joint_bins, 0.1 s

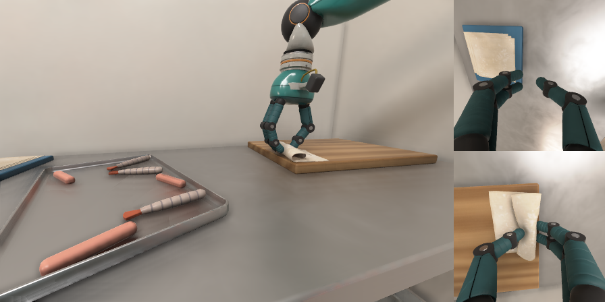R joints 140 80 -118 107 112 -68 -40, 502 -264 890, 1 6 -100, 10 99 6, 16, tips 0 -17 144, 12 17 146, -12 17 145. L joints 109 96 -71 118 95 -81 48, 495 322 938, 24 0 -97, -97 1 -24, 21, tips 0 20 145, 12 -18 147, -12 -18 147. Torso joints 380. Base. Head -18 12. Camera 183 -29 958, 93 -30 -21, -31 -95 0

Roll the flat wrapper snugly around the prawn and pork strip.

129 123 128 128 126 125 132 3 128 128 128 128 128 128 128 128 128 128 128 128 128 128 128 128 42 128 128 128 128 128 128 128 128 128 128 128 128 128 128 128
